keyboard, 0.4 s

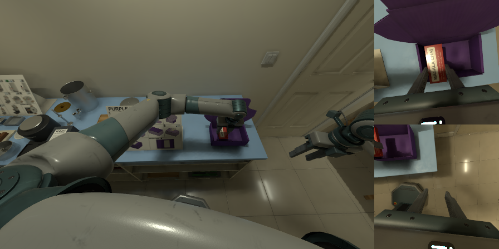R 498 527 210, 1 100 7, 98 0 -22, 56. L 221 660 419, 0 98 18, 100 0 -1, 53. Base. Head 12 54. Camera 765, 0 81 59, 100 0 0

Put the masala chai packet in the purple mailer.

L> d1 f51 w7 x12
